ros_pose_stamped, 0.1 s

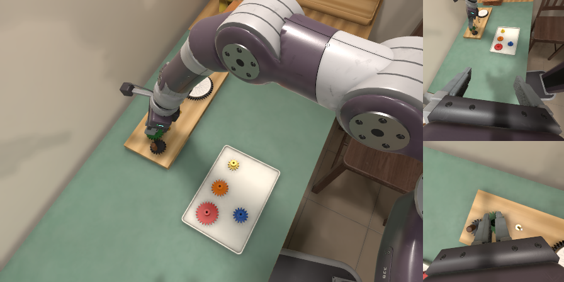R 619 -362 881, 45 10 -89, 24 -97 1, 14. L 430 122 1087, 7 -73 -68, -95 16 -27, 94. Base. Camera 349 -53 1542, 13 -41 -90, -98 -22 -5
right_pose: {position: {x: 0.6188, y: -0.3619, z: 0.8814}, orientation: {x: -0.965, y: -0.119, z: -0.234, w: 0.025}}
right_gripper: {position: 0.0140}
left_pose: {position: {x: 0.4296, y: 0.1223, z: 1.0870}, orientation: {x: 0.552, y: -0.731, z: 0.341, w: 0.210}}
left_gripper: {position: 0.0940}
base: {forward: 0.0000, left: 0.0000, turn_left: 0.000}

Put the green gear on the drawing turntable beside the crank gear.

right_pose: {position: {x: 0.6191, y: -0.3615, z: 0.8758}, orientation: {x: -0.965, y: -0.118, z: -0.234, w: 0.027}}
right_gripper: {position: 0.0003}
left_pose: {position: {x: 0.4297, y: 0.1224, z: 1.0870}, orientation: {x: 0.552, y: -0.731, z: 0.341, w: 0.210}}
